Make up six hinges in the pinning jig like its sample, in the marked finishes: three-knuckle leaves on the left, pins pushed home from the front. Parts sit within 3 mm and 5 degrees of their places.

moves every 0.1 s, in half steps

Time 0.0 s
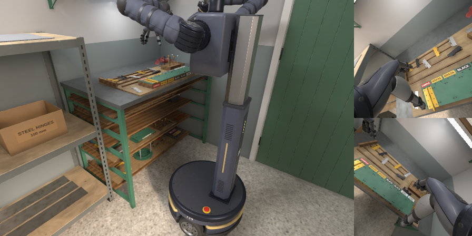C528 R530525633500600500414500551096t515488623i521606624m504606625r487607622l472604602e630475604 L463539590500600500586500449096t515512623i521394624m504394625r487393622l472396602e448488505

hold
R500496500 L500496500
R500488500e500490500 L500488500e500490500
R500478500e500476500 L500478500e500478500
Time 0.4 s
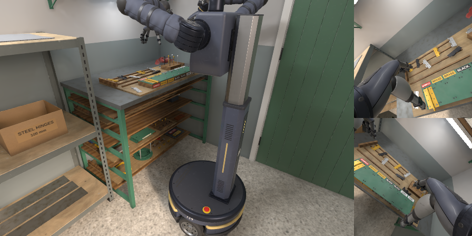C528 R530523633500600500414500551096t515488623i521606624m504606625r487607622l472604602e630474604 L463537590500600500586500449096t515512623i521394624m504394625r487393622l472396602e448488505

R500468500e500466500 L501470498e500466500
R500460497e500462500 L501460498e500460500
R500452497e500460500 L500450500e501456498
R500452500e500460500 L498452499e501456498
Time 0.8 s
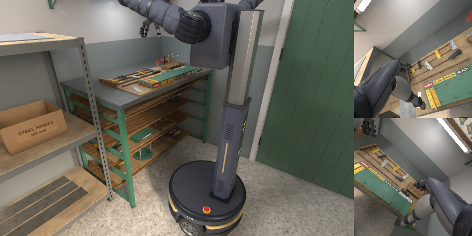C528 R530514633500600500414500551096t515488623i521606624m504606625r487607622l472604602e630466604 L463527590500600500586500449096t515512623i521394624m504394625r487393622l472396602e448479505

R500454500e500460500 L498456499e500458500
R500458500e500460500 L500458500e500460500
R500462500e500460500 L500462500e500462500
R500462500e500460500 L500462500e500462500
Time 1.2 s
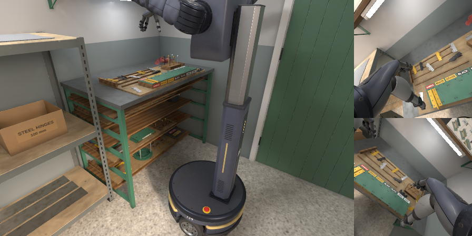C528 R530505633500600500414500551096t515488623i521606624m504606625r487607622l472604602e630457604 L463518590500600500586500449096t515512623i521394624m504394625r487393622l472396602e448470505

R500460500e500460500 L500460500e500460500
R500460500e500460500 L500460500e500460500
R501460498e500460500 L501460498e500460500
R501460498e500460500 L501460498e500460500
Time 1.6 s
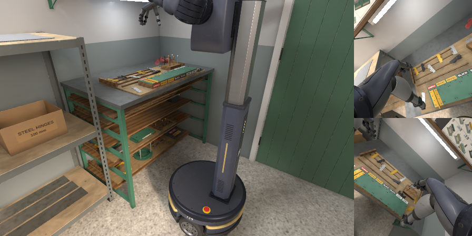C528 R530495633500600500414500551096t515488623i521606624m504606625r487607622l472604602e630448604 L464509590500600500586500449096t515512623i521394624m504394625r487393622l472396602e448461505

R498462499e500460500 L500462500e500460500
R498462499e500462500 L500462500e500462500
R500460500e500462500 L500460500e500462500
R500460500e500462500 L498462499e500462500
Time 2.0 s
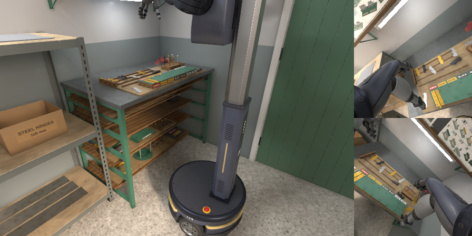C528 R530487633500600500414500551096t515488623i521606624m504606625r487607622l472604602e630439604 L463501590500600500586500449096t515512623i521394624m504394625r487393622l472396602e448452505

R500464500e500462500 L498464499e500462500
R500466500e500462500 L500464500e500464500
R501464498e500462500 L500462500e500464500
R501462498e500462500 L501462498e500462500
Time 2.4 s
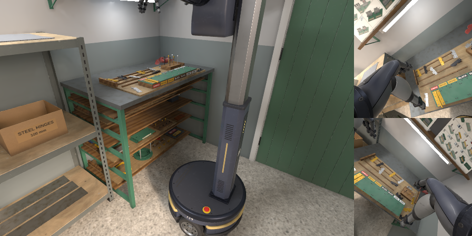C528 R530479633500600500414500551096t515488623i521606624m504606625r487607622l472604602e630431604 L463492590500600500586500449096t515512623i521394624m504394625r487393622l472396602e448444505

R500464500e500462500 L501466498e500462500
R500474500e499462502 L500474500e499468502
R498486499e499476502 L500486500e499480502
hold
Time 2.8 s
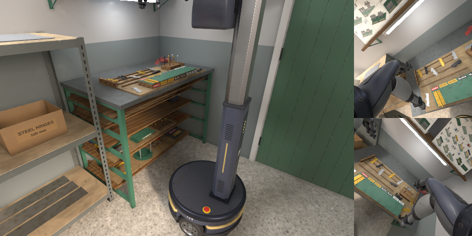C528 R530474633500600500414500551096t515488623i521606624m504606625r487607622l472604602e630424604 L464488590500600500586500449096t515512623i521394624m504394625r487393622l472396602e448437505

hold
hold
hold
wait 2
L498498499i498500500m500513500r500505501
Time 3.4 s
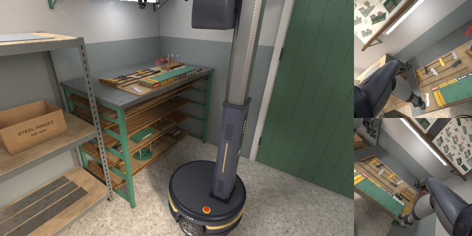C528 R530474633500600500414500551096t515488623i521606624m504606625r487607622l472604602e630424604 L464488590500600500586500449096t515512623i521394624m504394625r487393622l472396602e448437505

Li496500500m500539491r500528499l501515506
Li495500500m501557468r501560478l505546502
Lm502547453r502559452l507563478
Li498500500m502524459r504535447l506548454
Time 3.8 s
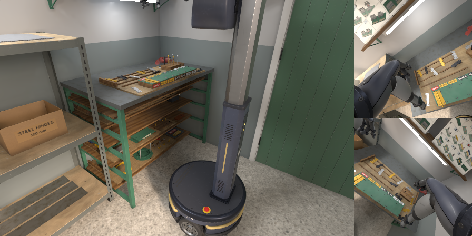C528 R530474633500600500414500551096t515488623i521606624m504606625r487607622l472604602e630424604 L463488590500600500586500449078t515512623i517395624m505444606r486440612l474427609e448437505

Ll503521458
Ll501502479
Lr500500498l500498494
Rt500506501i500494501m500493500r500493500l500495503 L500502497502500494500t500494501i499506501r500500499l501499496
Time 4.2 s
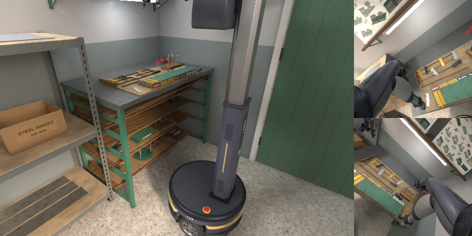C528 R530474633500600500414500551096t515488623i521606624m504606625r487607622l472604602e630424604 L463488590500600500586500449072t515512623i516395624m506457575r490460567l478462563e448437505

Rt500511501i500488501m500488500r500488500l500491505 L498508490504500480500t500488501i499511501
Rt500512501i500487501m500488500r500488500 L496516480508500464500t500487501i500512501
Rt500513500i500488500m500488500r500488500l501490504 L494522471512498447500t500489498i500513494
Rt500512500i500489500m500488500r500488500l501490503 L491524465511494435500t500489492i500513487
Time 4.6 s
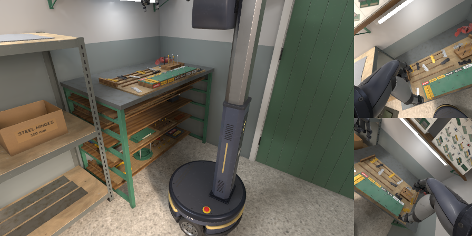C528 R530474633500600500414500551076t515501624i521591626m504593625r488593622l472595607e630424604 L464491587526596506584481449051t515498624i515409624m506457575r490460566l479461560e440445496

Rt500512500i500489500m500488500r500488500l501491502 L492524464509492429500t500487484i501513483
Rt500512500i500489500m500488500r500489500l500493501 L495524466508490427500t500489485i500505491
Ri500497500m500499500r500495500l500495500 L498522469505488427500t500496491i501503494
Rt500499500i500499500m500499500l500499500 L501518472502486428500t500499499i500501500
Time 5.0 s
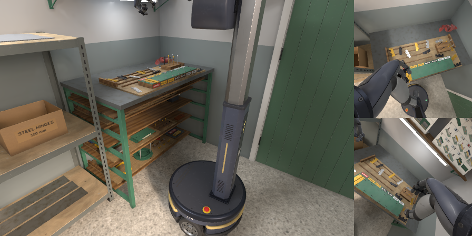C528 R530474633500600500414500551049t515515624i521579626m504579625r488579622l473584609e630424604 L465495579571569515566442453031t516485608i516421609m506457575r490460566l479461559e433463481

Rt500501500i500498500m500499500r500498500l500496500 L498516472499484428500t500495500i501507498m500500498r500500498l500500499
R496502499496498502500t501515498i500489499m500493499 L495516472498482429500t500499500i500501500m500500499r500501500l500499500
R481508497485490505500t500501500i500499500m500499500 L495514472495480429500t500493498i501505498m500500498r500500499l500500499
R466516497472482510500t500499500i500501500m500498500 L495512475493480430500t501501498i500497499m500500501r500500501l500500501
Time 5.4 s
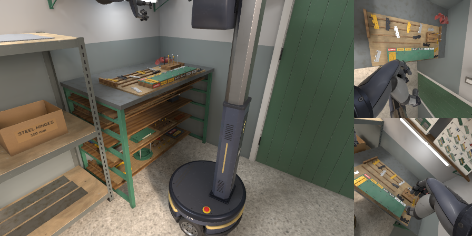C528 R528475632498600495412501548037t516523624i521573625m504577625r488578622l473580609e629426607 L465497573594522527532414461026t516482608i516425608m506457573r490460565l479461559e433480471

R450526496460474513500 L496512478490480430500
R440532495451468516500i500501500m500499500 L494512479488480431500t500503499
R432536493446464519500 L493512478488478431500
R431538488446462519500 L491510476488478431500e520550456
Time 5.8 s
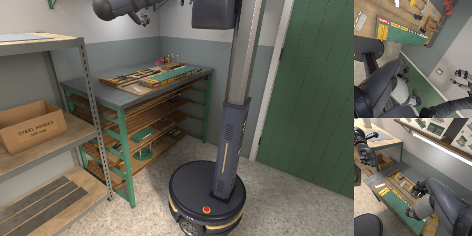C528 R515481630492591459403503525045t515517624i521577625m504577625r488578622l473580609e620447627 L464497569587475542488405470028t516483607i516423607m506457574r490460566l478461560e437494461

R434538482447464518500 L491508476489480434500
R435538477449466516500 L491508476487480436500
R433542473449464516500 L489510477486480434500
R431546466447460518500 L489510477486480434500
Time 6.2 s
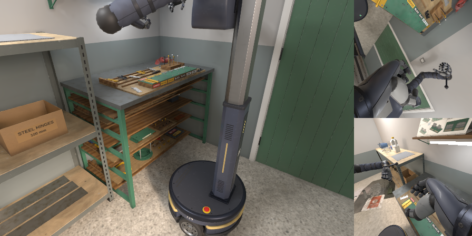C528 R501489624498566425400495498045t515517624i521577625m504577625r488578622l473580609e598482639 L461498565557443559447419474029t516483607i516423607m506457574r490460566l478461560e442504452

R429550457446460516500 L487512478486480432500
R430552449446460516500e377600480 L486512477487480430500
R435554435447458518500 L486512474487480430500
R442558420451460516500 L486512474486482432500e538526451
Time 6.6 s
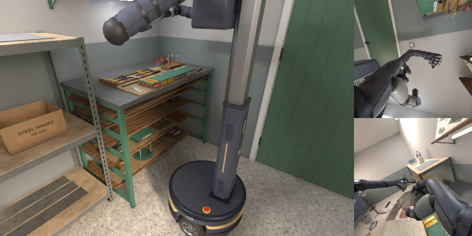C528 R487499612519531407407475472045t515517624i521577625m504577625r488578622l473580609e571506635 L456500560512432572416454470029t516483607i516423607m506457574r490460566l478461560e451512441

R458558405458464511500 L484514476488482431500e540524455
R477556395468470506500 L486518477490482430500
R500548391482480503500 L487518475490482430500
R521540391493488496500 L486518474491484431500
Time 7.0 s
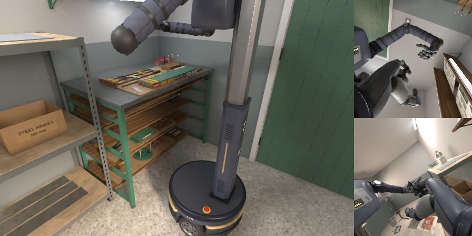C528 R481510590540509409417462460045t515517624i521577625m504577625r488578622l473580609e557521623 L450504555467444576408499460029t516483607i516423607m506457574r490460566l478461560e460518431

R537534394504498490500e551528484 L487520473493484430500
R548528396509504487500e572516494 L487524473493486430500
R559522400514510483500e585506500 L487526470495486429500
R563518401516514479500e592496504 L485526468497486428500
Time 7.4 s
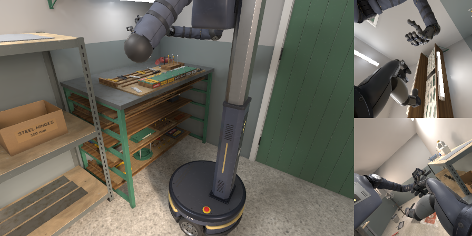C528 R492517566540511409413472459045t515517624i521577625m504577625r488578622l473580609e572525620 L445510549437476573425543450029t516483607i516423607m506457574r490460566l478461560e473523423

R567512402514516475500e591484508 L486526467497490428500
R569510403511516472500e586478509 L488528463497490428500
R561508410499516470500e571484498 L489530461498492426500
R547508419487512470500 L490530460499494428500
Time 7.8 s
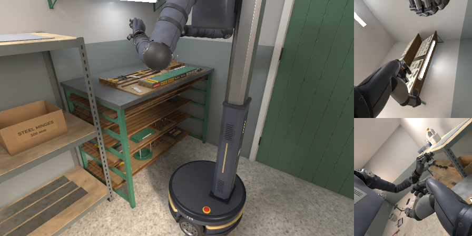C528 R506519545531509405405493468045t515517624i521577625m504577625r488578622l473580609e589522621 L442518541430517569463574444029t516483607i516423607m506457574r490460566l478461560e489528417

R525506445479504476500 L490532457498496429500
R504504471476498485500 L491532452497498428500
R496504489485498492500 L491532450495502427500
L494534449494506428500
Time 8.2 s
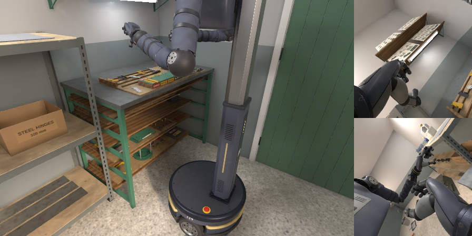C528 R509520537530491405405501469045t515517624i521577625m504577625r488578622l473580609e592526616 L441527530450553568508581442029t516483607i516423607m506457574r490460566l478461560e508533418

L497530449491510434500
L498526451489512440500e484478473
L497520460488510453500
L498514472492508467500
